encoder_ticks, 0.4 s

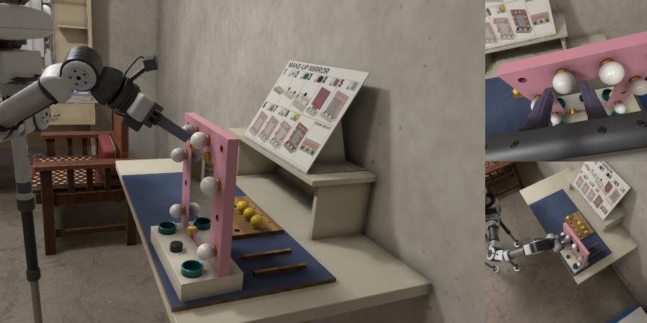R joints 88 86 -57 86 -70 72 -29, 754 -335 305, 74 37 -55, 46 -89 2, 42. Torso joints 548. Base. Camera 909 -1170 501, -2 96 -28, 100 4 7
3045,3023,1397,3030,1248,2870,1722,42,548,0,0,2048

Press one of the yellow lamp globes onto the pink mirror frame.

3129,3103,1362,3189,1175,2950,1694,42,548,0,0,2048
